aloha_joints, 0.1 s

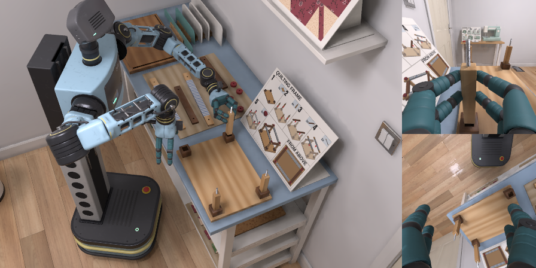R joints -12 125 35 122 129 -88 -45, 360 -251 1137, 0 0 -100, 0 100 0, 112, tips 19 -66 131, 19 66 131, -19 66 131, -19 -66 131. L joints 41 51 -61 100 142 -16 5, 557 57 974, 50 -85 -14, -86 -51 -1, 15, tips 19 15 130, 19 -16 131, -19 -15 131, -19 16 130. Torso joints 703. Base. Camera 559 -1131 2259, -6 64 -76, 99 11 1
[0.713, 0.882, -1.065, 1.738, 2.478, -0.287, 0.081, 0.13, 0.019, 0.015, 0.130, 0.019, -0.016, 0.131, -0.019, -0.015, 0.131, -0.019, 0.016, 0.130, -0.206, 2.180, 0.614, 2.121, 2.256, -1.529, -0.782, 1.00, 0.019, -0.066, 0.131, 0.019, 0.066, 0.131, -0.019, 0.066, 0.131, -0.019, -0.066, 0.131, 0.703, 0.000, 0.000, 0.000]

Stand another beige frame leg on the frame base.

[0.649, 0.850, -1.013, 1.708, 2.451, -0.311, 0.049, 0.00, 0.019, -0.014, 0.113, 0.019, 0.028, 0.096, -0.019, 0.028, 0.097, -0.019, -0.027, 0.098, -0.207, 2.178, 0.612, 2.123, 2.254, -1.527, -0.781, 1.00, 0.019, -0.066, 0.131, 0.019, 0.066, 0.131, -0.019, 0.066, 0.131, -0.019, -0.066, 0.131, 0.704, 0.000, 0.000, 0.000]
